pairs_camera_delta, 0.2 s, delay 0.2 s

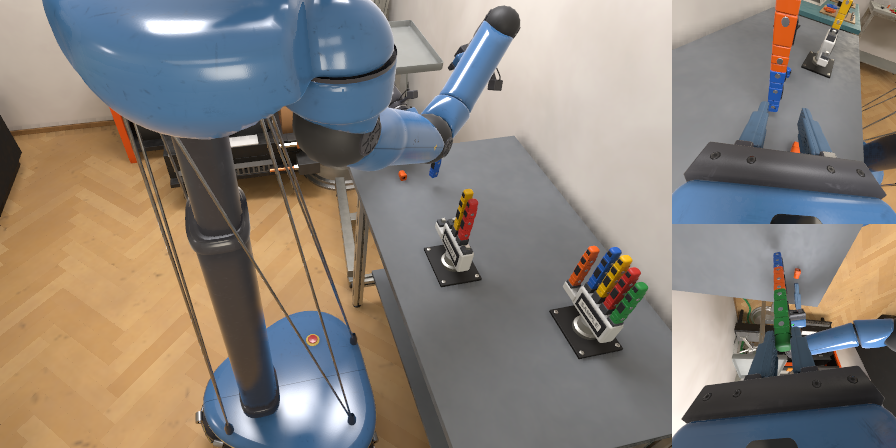R 301 -345 1219, -23 35 91, -84 40 -37, 22. L 247 -226 1423, 44 86 -23, -87 35 -35, 42. Base. Camera 1770, 1 -70 -72

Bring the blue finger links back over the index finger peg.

R: position x=-4 y=-3 z=+5 rotation rx=+0.6 ry=-3.8 rz=-3.8 grip=-22 | L: position x=+11 y=-1 z=-10 rotation rx=-16.6 ry=+2.6 rz=-13.0 | base forward=+0 left=+0 turn_left=+0.0
